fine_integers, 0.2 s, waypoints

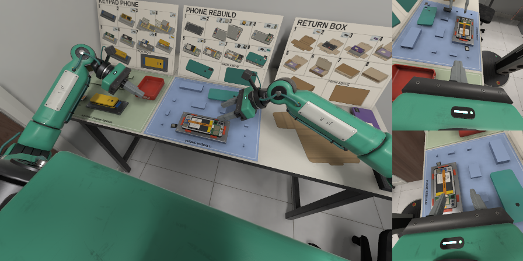R 552 76 68, -6 75 -66, 100 7 0, 61. L 502 394 98, 6 -82 -57, -100 -8 0, 0. Base. Camera 123 27 533, 54 20 -81, 34 -94 0
55157,7565,6794,-16457,-17676,-7394,6081,50211,39356,9808,17125,-15916,8986,0,0,0,0

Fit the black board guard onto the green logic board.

58280,3433,6742,-16063,-17452,-7705,6517,50207,39365,9795,17126,-15915,8980,49,2,7,-1
